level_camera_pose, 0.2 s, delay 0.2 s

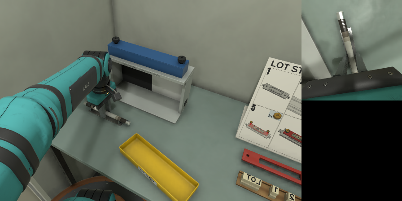R -168 602 555, 0 100 0, -47 0 -88, 24. Camera 627, 1 69 72, 100 -2 0
R458650389500600500453500412024

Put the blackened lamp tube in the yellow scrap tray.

R458651389500600500453500412012
